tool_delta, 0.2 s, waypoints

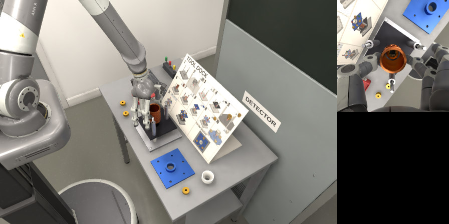R -70 817 732, 22 97 -13, -51 0 -86, 47, tips 0 -36 176, 30 94 176, 0 34 178, -30 95 176. Base. Camera 1792, 0 75 66, 100 1 0

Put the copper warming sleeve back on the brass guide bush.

R499500502500500500485t500519495i500500500m500470490r500499500 B500500500
